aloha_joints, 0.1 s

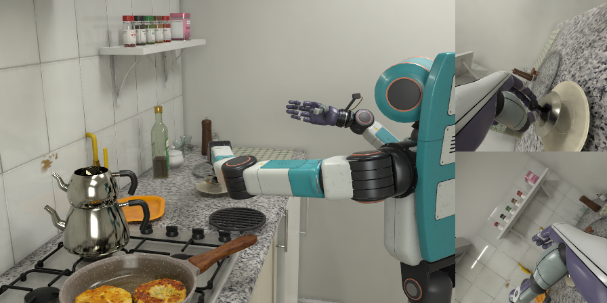R joints 50 32 -22 98 -81 36 -125, 612 -73 323, -5 98 17, 100 4 7, 93, tips 15 -10 122, 21 103 119, 4 105 123, -13 105 119, -28 101 98. L joints 81 27 -76 53 76 -25 -27, 819 152 75, 55 5 -83, -63 68 -38, 14, tips 15 -39 121, 23 -70 122, 6 -66 122, -8 -29 64, -17 -31 57. Torso joints 382. Camera -703 993 616, 83 -49 -26, -51 -86 -1
[1.416, 0.476, -1.328, 0.921, 1.325, -0.438, -0.468, 0.15, 0.015, -0.039, 0.121, 0.023, -0.070, 0.122, 0.006, -0.066, 0.122, -0.008, -0.029, 0.064, -0.017, -0.031, 0.057, 0.877, 0.565, -0.386, 1.703, -1.411, 0.620, -2.183, 1.00, 0.015, -0.010, 0.122, 0.021, 0.103, 0.119, 0.004, 0.105, 0.123, -0.013, 0.105, 0.119, -0.028, 0.101, 0.098, 0.382]

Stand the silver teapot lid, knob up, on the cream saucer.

[1.409, 0.470, -1.319, 0.909, 1.347, -0.441, -0.488, 0.00, 0.015, -0.051, 0.116, 0.022, -0.063, 0.121, 0.005, -0.058, 0.118, -0.008, -0.029, 0.062, -0.016, -0.031, 0.058, 0.877, 0.565, -0.386, 1.703, -1.411, 0.621, -2.183, 1.00, 0.015, -0.010, 0.122, 0.021, 0.103, 0.119, 0.004, 0.105, 0.123, -0.013, 0.105, 0.119, -0.028, 0.101, 0.098, 0.382]
